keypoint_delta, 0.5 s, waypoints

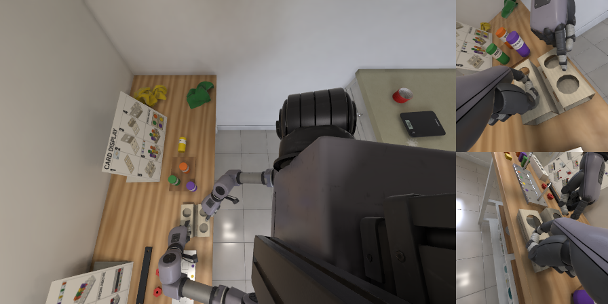R -74 943 28, 2 100 2, -67 2 -74, 0, tips 33 78 94, 27 115 120, 5 40 64, -11 38 59, -27 36 54. L -198 909 -99, 2 99 -15, 13 -15 -98, 0, tips 33 -78 95, 26 -110 121, 5 -40 64, -11 -37 59, -27 -36 54. Base. Camera 1855, 0 94 34, 100 0 0

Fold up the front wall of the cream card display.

R499508499504499506504500506t500500500i499489504m500499501r500500500 L506513503502496486503498485i499508503m500500500r500500500l500500500 B500500500
